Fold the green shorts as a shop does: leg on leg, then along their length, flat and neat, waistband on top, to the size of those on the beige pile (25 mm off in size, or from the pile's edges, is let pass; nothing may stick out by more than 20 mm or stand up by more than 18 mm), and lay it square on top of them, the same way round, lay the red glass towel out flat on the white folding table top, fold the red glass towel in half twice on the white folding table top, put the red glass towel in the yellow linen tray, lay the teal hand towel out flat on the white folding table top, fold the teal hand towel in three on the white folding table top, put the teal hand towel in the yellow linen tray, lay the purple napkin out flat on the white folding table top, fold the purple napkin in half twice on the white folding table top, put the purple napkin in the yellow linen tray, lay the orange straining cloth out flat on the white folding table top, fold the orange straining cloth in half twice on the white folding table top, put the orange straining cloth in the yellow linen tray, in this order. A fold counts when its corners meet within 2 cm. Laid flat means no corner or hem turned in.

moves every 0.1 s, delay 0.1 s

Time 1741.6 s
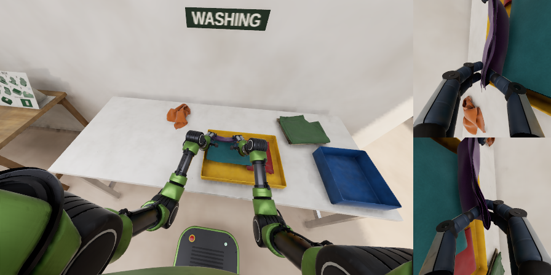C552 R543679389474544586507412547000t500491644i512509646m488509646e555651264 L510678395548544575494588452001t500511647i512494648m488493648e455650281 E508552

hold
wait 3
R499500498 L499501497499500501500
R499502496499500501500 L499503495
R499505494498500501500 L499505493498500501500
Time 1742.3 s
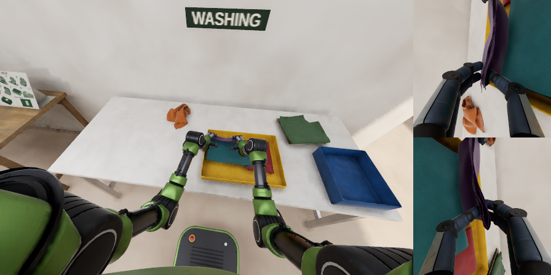C552 R543679389474545586507412548000t500491644i512509646m488509646e555651264 L509679395548545575493588452001t500511647i512494648m488493648e455651280 E508552

R500507492497500501500 L499507491497500500500
R500508491 L499508490497500500500
R500508491497500500500 L499508489497500500500
R499507491497500500500 L499508489497500501500
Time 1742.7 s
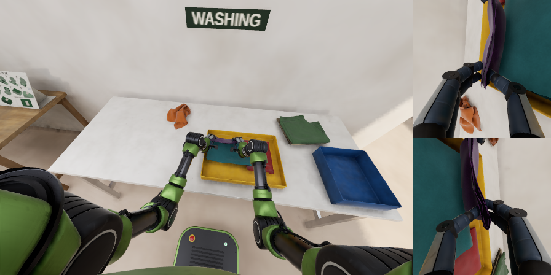C552 R543681387474547584508414550000t500491644i512509646m488509646e555652262 L509681392548547574493586449001t500511647i512494648m488493648e454651279 E508552

R499507491497500500500 L499509489497500501500
R499508491497499501500 L499509490497500501500
R499508491497499501500 L499509490497500501500
R499509490497500501500 L499508490497500500500
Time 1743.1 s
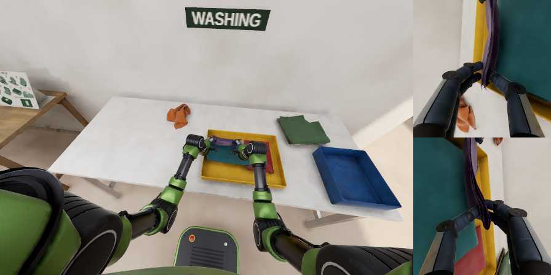C552 R543684384474550583508416553000t500491644i512509646m488509646e555652261 L509685389547550572492584446001t500511647i512494648m488493648e454652277 E508552

R499509490497500500500 L498508489497500500500
R499509490497500500500 L498508489496500500500
R498508491496500500500 L498509490496500501500
R498508491496500501500 L498509490496500501500
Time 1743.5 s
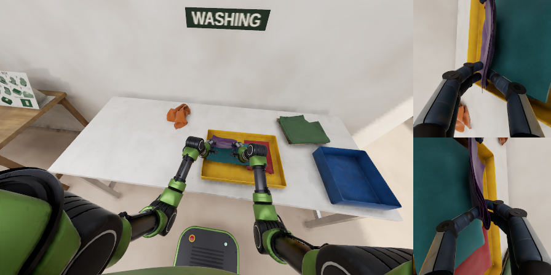C552 R542688381473553581508418556000t500491644i512509646m488509646e555653259 L508688385547553570492582443001t500511647i512494648m488493648e453652275 E508552

R498509491496500501500 L498509490496500501500
R499509490496500501500 L498508490
R499509490496500500500 L498508490497500500500
R499508490497500500500 L498508490496500500500
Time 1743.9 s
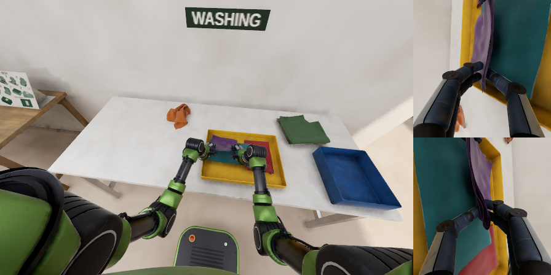C552 R542691378473556578509421560000t500491644i512509646m488509646e555653258 L508691382547557568491579439001t500511647i512494648m488493648e453652274 E508552

R498508490497500500500 L498508490496500501500
R498508490497500501500 L498508490496500501500
R498507490496500501500 L499508489496500501500
R499507489496500501500 L499508489496500500500
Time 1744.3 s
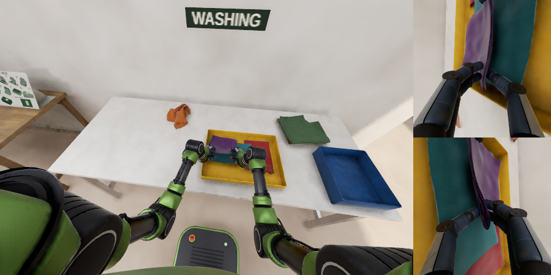C552 R541694374472559576509423563000t500491644i512509646m488509646e555653257 L507694379546560565490576436000t500511647i512494648m488493648e452653273 E508552

R499507489496500500500 L499507489496500500500
R499508489496500500500 L498507489497500500500
R498507490497500500500 L498507489497500501500
R498507489496500501500 L498507489496500501500
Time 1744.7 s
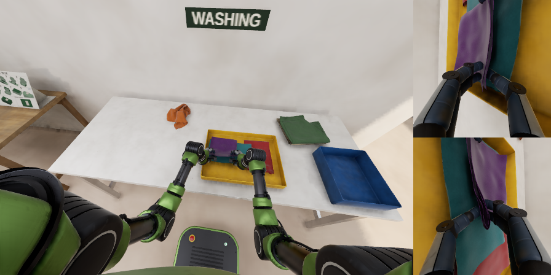C552 R541697371472563573510426567000t500491644i512509646m488509646e555653256 L507697375546563562490573432000t500511647i512494648m488493648e452653271 E508552

R498507489496500501500 L499507490496500501500
R499506491 L499506491497500500500
R499505493498500500500t500509496 L499505493498500500500
L499503495
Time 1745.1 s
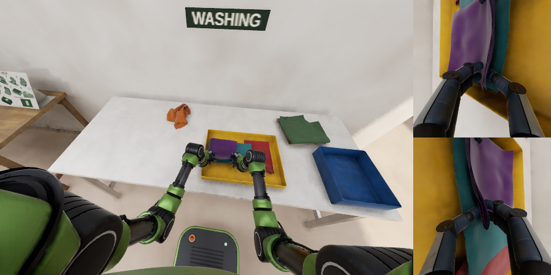C552 R540700367471566570510430570000t500491644i512508646m488509646e555654254 L506700372545566559490570429000t500511647i512494648m488493648e452653270 E508552

L499501497499500500500
hold
hold
R500499499
Li500514493m500514493
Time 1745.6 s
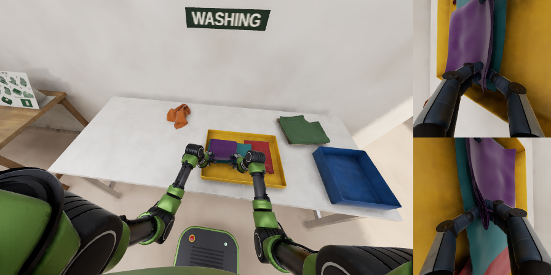C552 R540701367472566569510430571000t500491644i512508646m488509646e555654254 L506701371545567558490569428000t500511647i512494648m488493648e451653270 E508552

R500498500t500506498i500495498m500495498 L500498501t500486494i500510495m500510495
R501496501t500498501i500502500m500502500 L501497502t500493497i500503497m500504497
R501494503t500489502i500510501m500510501 L501496504t500506498i500490498m500491498
R501492504t500492502i500507501m500506501 L501495505t500499498i500498498m500499498
R500492504t500486501i500513501m500513501 L501495505t500508499i500489499m500490499
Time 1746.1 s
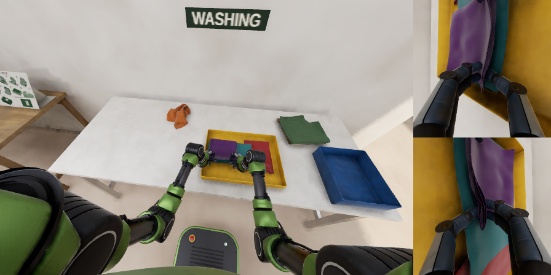C552 R541700367472566569510430571010t500486645i512513646m488513646e555654254 L507700372545567558490569428004t500512646i512491647m488490647e452653271 E508552

R500494503t500491500m500508500 L500496504t500512500i500487500m500488500
Rt500494500i500507500 L500497502i500488500
hold
R500499499
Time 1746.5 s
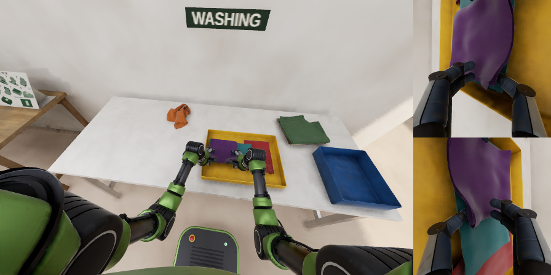C552 R541698368472566569510430571029t500476646i512523647m488522647e555653256 L507699373545567558490569428027t500523645i512479646m488479646e452653272 E508552

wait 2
R500499497m500501500 L500499497
R499500494499500500500t500498500i500501500m500502500 L500498494t500501500i500498500m500498500
R499500490 L499498490
R499500487498500500500t500498500i500502500m500502500 L498497488499500500500t500502500i500498500m500498500
